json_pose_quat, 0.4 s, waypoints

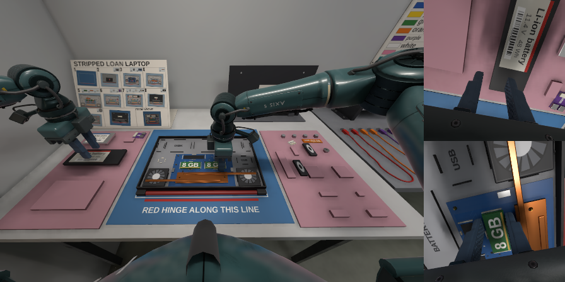R 426 -47 27, 1 0 -100, -100 4 -1, 32. L 444 365 91, 0 0 -100, 100 -4 0, 33. Base. Head -2 41. Camera 113 -3 403, 75 -3 -66, -4 -100 0
{"right": {"position": [0.426, -0.047, 0.027], "rotation": [0.001, -0.693, 0.721, -0.002], "gripper": 0.032}, "left": {"position": [0.444, 0.365, 0.091], "rotation": [0.001, 0.720, 0.694, -0.001], "gripper": 0.033}, "base": [0.000, 0.000, 0.000], "head": [-0.041, 0.719]}

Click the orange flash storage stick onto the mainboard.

{"right": {"position": [0.434, -0.073, 0.064], "rotation": [0.003, -0.728, 0.686, 0.000], "gripper": 0.039}, "left": {"position": [0.444, 0.365, 0.090]}}
